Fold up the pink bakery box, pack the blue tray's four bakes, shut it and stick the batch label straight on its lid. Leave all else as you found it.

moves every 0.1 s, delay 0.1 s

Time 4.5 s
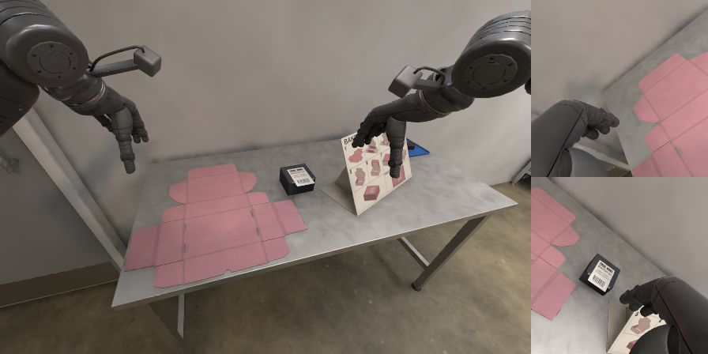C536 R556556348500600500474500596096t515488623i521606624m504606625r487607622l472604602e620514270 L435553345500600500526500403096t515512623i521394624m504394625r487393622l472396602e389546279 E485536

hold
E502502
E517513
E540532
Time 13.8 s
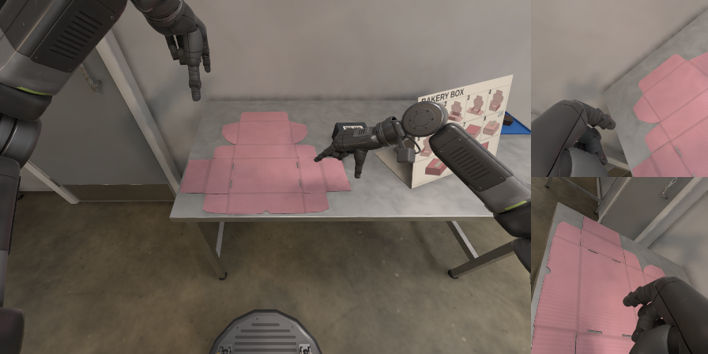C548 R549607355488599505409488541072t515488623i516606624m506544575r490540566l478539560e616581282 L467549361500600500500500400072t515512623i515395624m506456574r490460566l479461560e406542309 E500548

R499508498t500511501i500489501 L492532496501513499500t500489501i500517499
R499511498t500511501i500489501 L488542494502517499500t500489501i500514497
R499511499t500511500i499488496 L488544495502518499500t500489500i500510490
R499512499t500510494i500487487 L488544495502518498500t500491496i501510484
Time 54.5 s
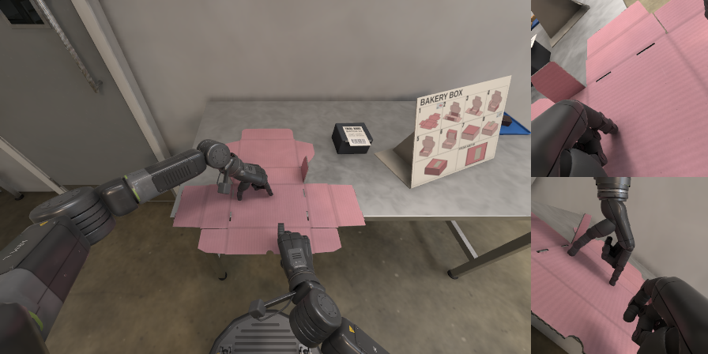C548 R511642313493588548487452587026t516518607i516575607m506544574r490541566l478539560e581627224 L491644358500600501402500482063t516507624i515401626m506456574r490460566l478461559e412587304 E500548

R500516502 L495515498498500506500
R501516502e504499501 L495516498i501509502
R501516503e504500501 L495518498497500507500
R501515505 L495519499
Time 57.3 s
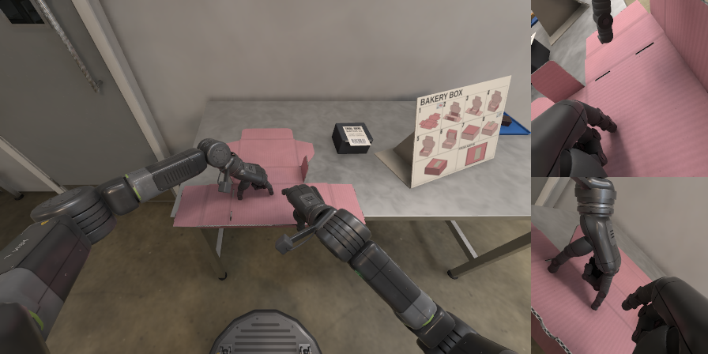C548 R520624330490596527461471587066t512491624i515601625m506544574r490541566l478539560e596619257 L491644358499600500402499482062t515505624i515399625m506456574r490460566l478461559e412587305 E500548

R551493485493473496500t502501500 Li501512502
R554496483493471496500 Li501512502
R555500480494469496500
R554504478495469497500 Li500513502
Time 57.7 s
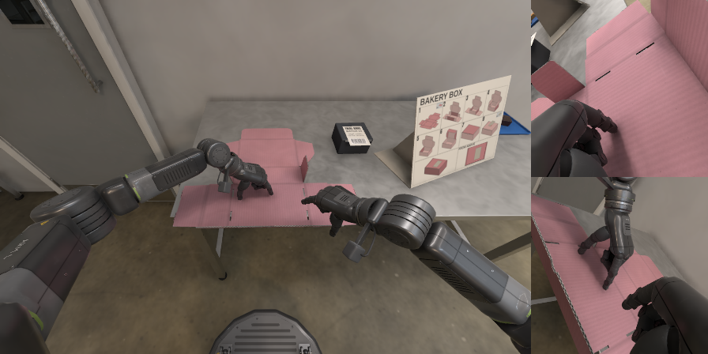C548 R539622322488598515430481569064t515493624i515601625m506544574r490541566l478539560e625592251 L491644358500600500402500481062t515505624i515400625m506456574r490460566l478461559e412587304 E500548

R547512478496471497500
R540519482497474497500
R528529489498478497500 Lt500499500
R519535496498481497500
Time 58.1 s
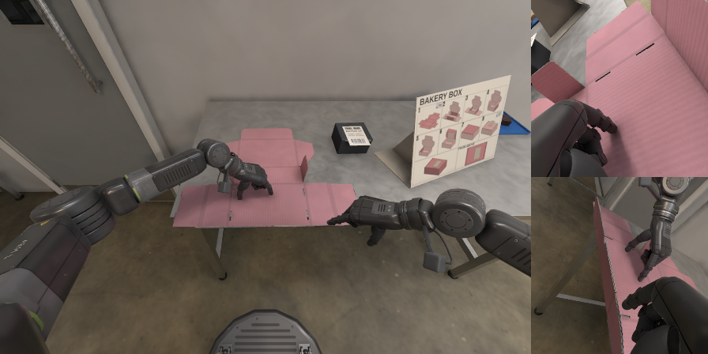C548 R555626314488599507410486542065t515493624i515601625m506544574r490541566l478539560e633574246 L491644358500600500402500481062t515506624i515400625m506456574r490460566l478461559e411587305 E500548

R509542504498485497500
R504542509498489496500 Li501512503
R500529508499494497500
L494519498
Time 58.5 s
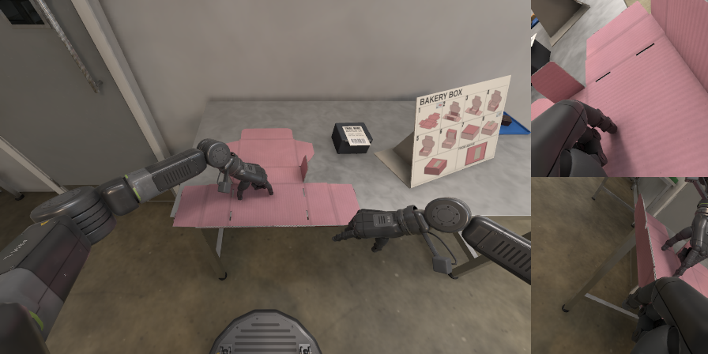C548 R560641314490600503403490522065t515493624i515601625m506544574r490541566l478539560e630583247 L491644358500600500402500482062t515505624i515400625m506456574r490460566l478461559e411587304 E500548

Li501512502
hold
hold
hold
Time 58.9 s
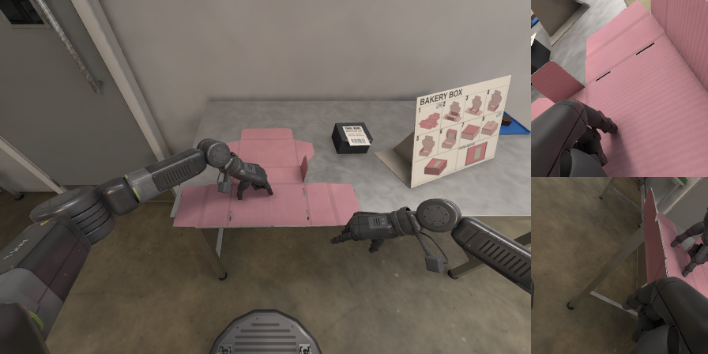C548 R561644314492600503402492520065t515493624i515601625m506544574r490541566l478539560e629585248 L491644358499600500402500481062t515505624i515400625m506456574r490460566l478461559e411587304 E500548

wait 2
R499499504
R501495515
R502490529
R502488538500499500500
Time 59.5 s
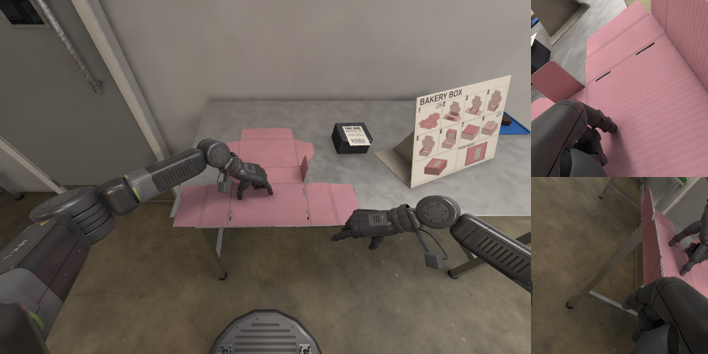C548 R561643318492600503402492520065t515493624i515601625m506544574r490541566l478539560e628586249 L491644358500600500402500481062t515505624i515400625m506456574r490460566l478461559e411587304 E500548

R500488539499498500500
R495488538499496500500
R489488536500494500500
R481490533500493500500
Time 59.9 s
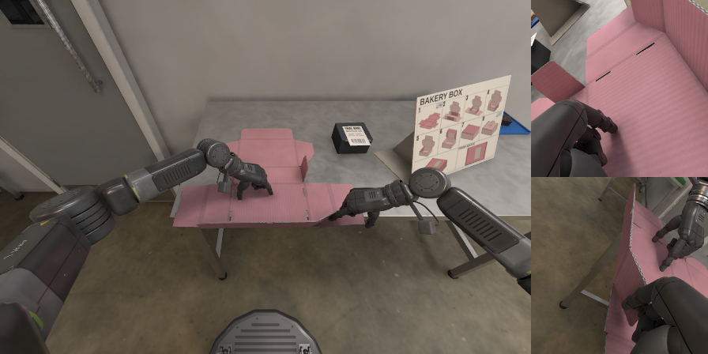C548 R560638332491600501402491516064t515493624i515600625m506544574r490541566l478539560e622592260 L491644358500600500402500481062t515505624i515400625m506456574r490460566l478461559e411587304 E500548

R475491528500493500500
R469490519500493500500
R466490508500493499500i499502499
R465493497500493499500
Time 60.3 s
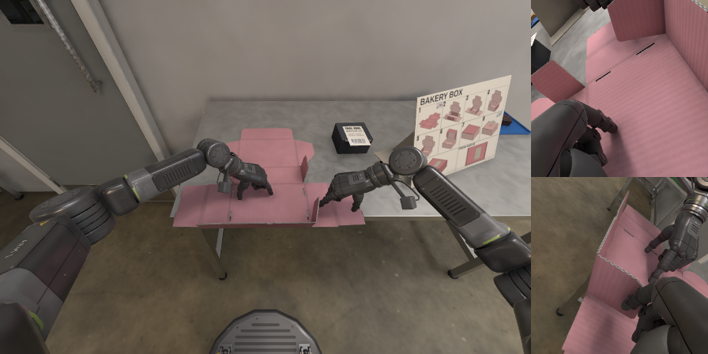C548 R549634340492600501400492505064t515493624i515599626m506544574r490541566l478539560e612596275 L491644358500600500402500481062t516505624i515400625m506456574r490460566l478461559e411587304 E500548

R465497489500493500500
R469503482500494500500i500504499
R473507479500495501500 Lt500499500
R480511479
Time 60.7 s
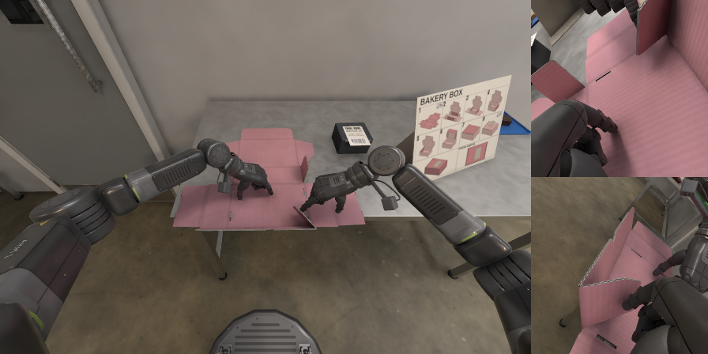C548 R538633335492600500400492498065t515493624i514601625m506544574r490541566l478539560e609598277 L491644358500600500402500481062t516505624i515400625m506456574r490460566l478461559e411587304 E500548

R486512482
R491512485500499500500i501501500 Lt501500500
R495509490
R505497506500500500500i501500500
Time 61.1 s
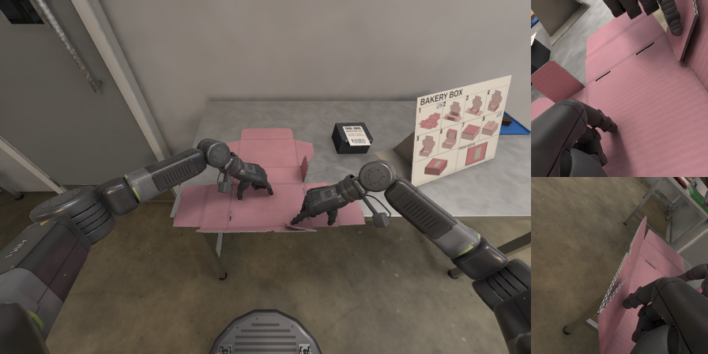C548 R533638328491600501400491495065t515493624i514603625m506544574r490541566l478539560e609601274 L491644358499600500402499481062t516505624i515400625m506456574r490460566l478461559e412587304 E500548

R517484522499502500500
R529476526499505500500i501499500
R536477517499507500500 L495518498t500498501i500515503
R538478502500507500500i500499500 L495513497t501503499i500510502
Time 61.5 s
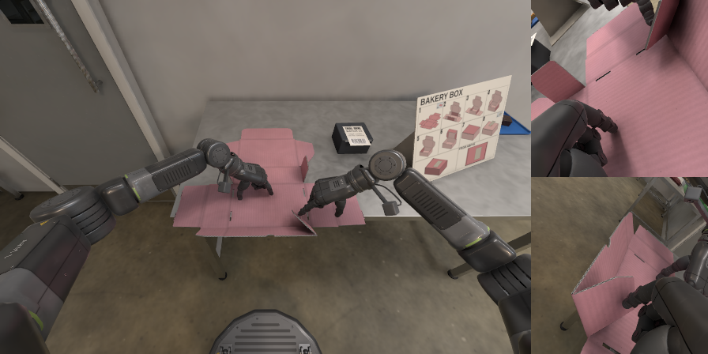C548 R542631334491600500400491501065t515493624i516602625m506544574r490541566l478539560e612597275 L491644358500600500402500482062t516505624i516400625m506456574r490460566l478461559e412587304 E500548

R535477490500506500500 L495506497498500506500i500509502
R526471480500505499500 L495492496498500505500t502503499
R517467476500504499500 L496479496499500503500t499504500i501509502
R507475482 L497478497t498505500i501506501
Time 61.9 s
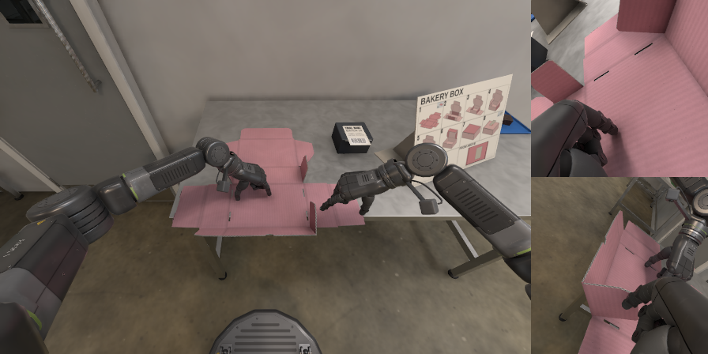C548 R552621329492600501401492508065t515493624i515601625m506544574r490541566l478539560e619591267 L490642356497600498402497482062t517508623i515406627m506456574r490460566l478461559e410586303 E500548

R501489491 Li500491498
Li500487497
L500499500500500500500
Li500495498
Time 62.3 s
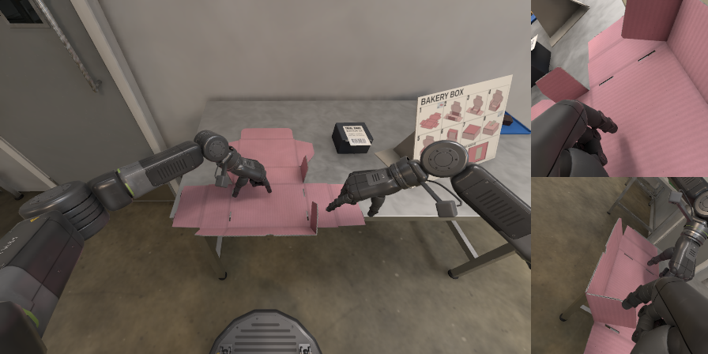C548 R554617326492600501401492509065t515493624i515601625m506544574r490541566l478539560e623587264 L490638356496600499402496482071t515512623i515396624m506456574r490460566l478461559e409584304 E500548

hold
hold
R499498497
hold
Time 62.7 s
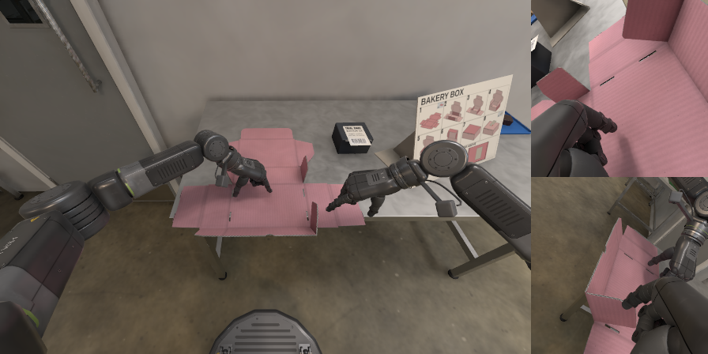C548 R554617326492600501401492509065t515493624i515601625m506544574r490541566l478539560e623587264 L490638356496600499402496482070t515512623i515399625m506456574r490460566l478461559e409584304 E500548

R499499497
hold
hold
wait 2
R477496514500502499500t500499500i500501500 L480486490500498497500t500495501i499500500
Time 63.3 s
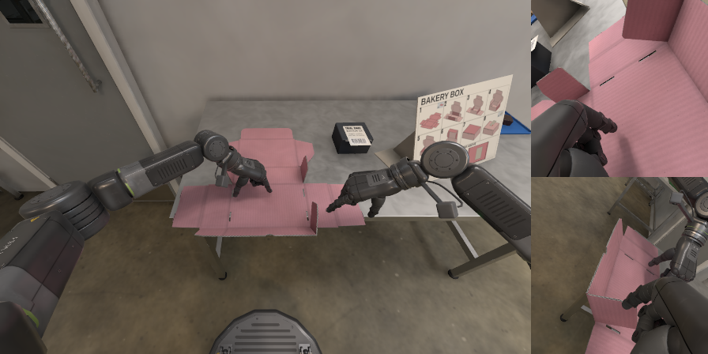C548 R554617325492600501401492509065t515493624i515601625m506544574r490541566l478539560e623587263 L490638356496600499402496482070t515512623i515399625m506456574r490460566l478461559e409584304 E500548

R455493529499503497500 L462473480501496495500
R438491538499504495500 L448465474502495494500t500496501e441484466
R439491537500504495500 L449467472502495494500
R446495533501503496500 L453471467501495494500i501500500
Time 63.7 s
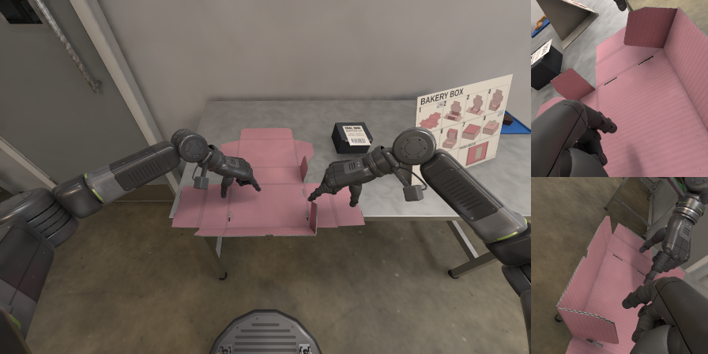C548 R537615336496600500401496513066t515492624i515602625m506544574r490541566l478539560e608592283 L476629349502600501403502477065t515508624i514399625m506456574r490460566l478461559e390579292 E500548

R454500529500503497500 L457478460501496495500
R463506523500502498500 L461488453501496495500
R468510519 L463495448501496496500
R474514515501501499500 L466503443500496497500
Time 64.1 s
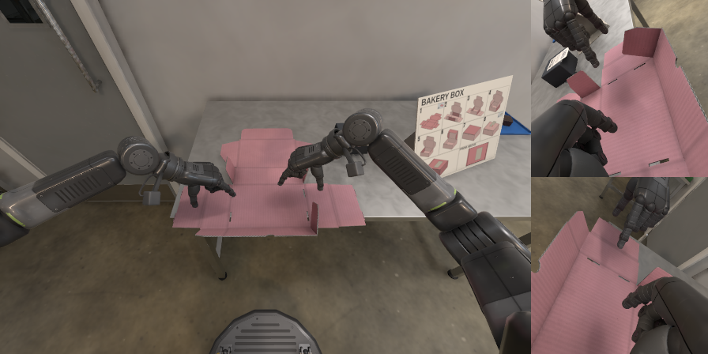C548 R520616347500600499401500516066t515492624i515602625m506544574r490541566l478539560e594593295 L460621333509599503405510471065t515507624i515399625m506456574r490460566l478461559e373573272 E500548

R478517512 L469508442500497498500
R484521510 L473514448
R487525508 L478519457
R491529506 L485526472499502500500
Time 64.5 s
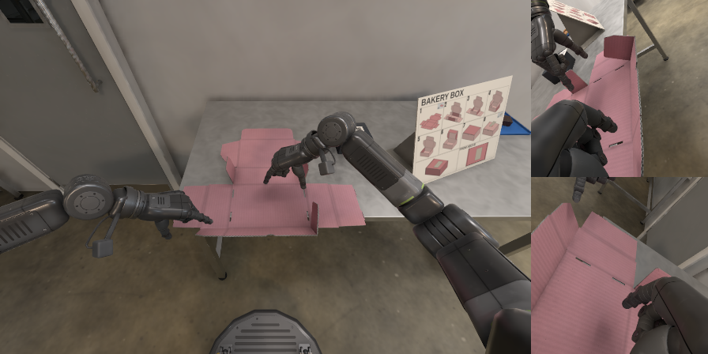C548 R513622352501600500401501517066t515492624i515602625m506544574r490541566l478539560e588595298 L449624314512599505406512468065t515507624i515399625m506456574r490460566l478461559e365565255 E500548

R494533504 L490533485499505501500
R498537502 L495539498499508502500
R500536500 L498540505499509503500
R501525500 L500528505499506503500
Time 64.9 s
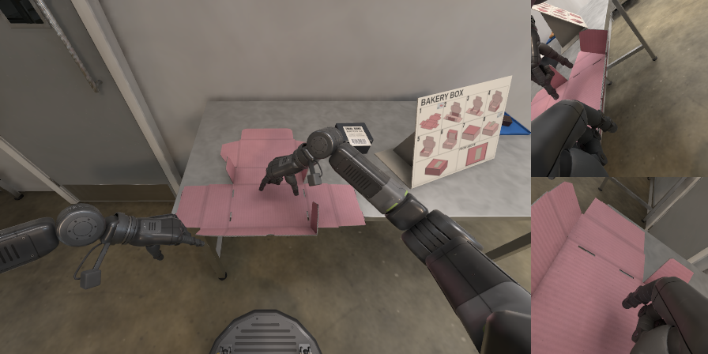C548 R510635354501600500401501517066t515492624i515602625m506544574r490541566l478539560e584599297 L444637307511599503404511473065t515507624i515399625m506456574r490460566l478461559e364565251 E500548

hold
R501500499
hold
hold
